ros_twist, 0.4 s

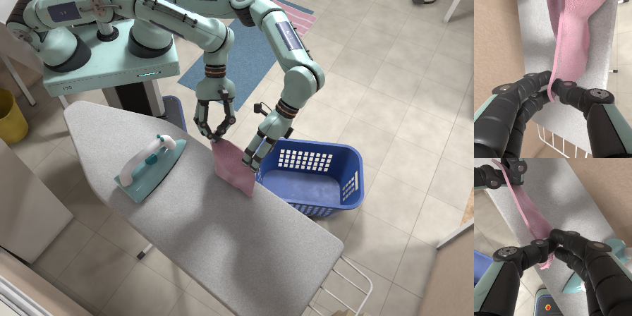R 642 311 1088, 54 -15 -83, 2 -98 19, 0, tips 0 -5 176, 15 4 177, -15 13 178. L 758 400 1078, 28 -52 -81, -52 62 -58, 0, tips 0 8 177, 15 -8 179, -15 -7 178. Camera 1287 215 2030, -50 13 -86, 24 97 1

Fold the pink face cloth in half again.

right_twist: {linear: {x: 0.054, y: -0.078, z: -0.108}, angular: {x: -0.02, y: 0.01, z: -0.02}}
right_gripper: {position: 0.000}
right_thumb: {thumb_x: 0.000, thumb_y: 0.000, thumb_z: 0.000}
right_index: {index_x: 0.000, index_y: 0.000, index_z: 0.000}
right_middle: {middle_x: 0.000, middle_y: 0.000, middle_z: 0.000}
left_twist: {linear: {x: 0.055, y: -0.078, z: -0.111}, angular: {x: 0.00, y: -0.02, z: 0.00}}
left_gripper: {position: 0.000}
left_thumb: {thumb_x: 0.000, thumb_y: 0.000, thumb_z: 0.000}
left_index: {index_x: 0.000, index_y: 0.000, index_z: 0.000}
left_middle: {middle_x: 0.000, middle_y: 0.000, middle_z: 0.000}
